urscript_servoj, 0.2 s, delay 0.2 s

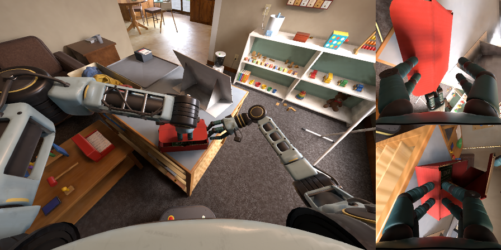R joints 18 36 -20 93 92 -81 -74, 461 -132 900, -2 82 -57, -2 57 82, 12, tips 19 -15 131, 19 14 131, -19 14 131, -19 -14 131. L joints 99 18 -100 116 65 -85 -78, 441 -5 1005, 49 1 -87, 87 2 50, 74, tips 18 45 131, 19 -46 131, -19 -45 131, -19 45 131. Torso joints 721. Base. Head -3 53. Camera 127 -5 1417, 60 -3 -80, -5 -100 0
servoj([0.3226, 0.6204, -0.3454, 1.6155, 1.6009, -1.4206, -1.2875]) # right
rq_move(227) # right
set_thumb([0.019, -0.015, 0.131]) # right
set_index([0.019, 0.014, 0.131]) # right
set_middle([-0.019, 0.014, 0.131]) # right
set_ring([-0.019, -0.014, 0.131]) # right
servoj([1.7286, 0.3126, -1.7518, 2.0245, 1.1328, -1.4801, -1.3553]) # left
rq_move(86) # left
set_thumb([0.018, 0.045, 0.131]) # left
set_index([0.019, -0.046, 0.131]) # left
set_middle([-0.019, -0.045, 0.131]) # left
set_ring([-0.019, 0.045, 0.131]) # left
set_torso([0.721])
set_base([0.000, 0.000, 0.0000])
set_head([-0.0506, 0.9188])

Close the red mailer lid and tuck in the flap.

servoj([0.3175, 0.6106, -0.3533, 1.5969, 1.5932, -1.4106, -1.3072]) # right
set_middle([-0.019, 0.015, 0.132]) # right
servoj([1.7277, 0.3132, -1.7544, 2.0255, 1.1266, -1.4777, -1.3537]) # left
rq_move(89) # left
set_index([0.019, -0.045, 0.131]) # left
set_base([0.000, 0.000, -0.0002])
